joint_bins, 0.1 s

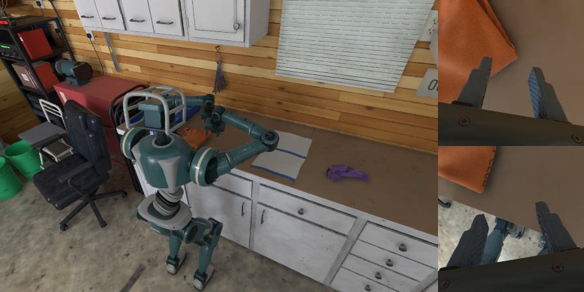R joints 101 43 -78 125 98 -77 60, 373 -54 156, 21 38 -90, 45 -85 -25, 55. L joints 104 14 -95 81 89 -97 -75, 521 55 111, 19 20 -96, 63 -78 -4, 43. Torso joints 357. Base. Camera -599 -661 984, 67 39 -63, 47 -88 -5

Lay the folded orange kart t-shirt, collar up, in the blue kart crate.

127 119 124 128 119 129 146 121 128 126 127 128 127 127 116 99 128 128 128 128
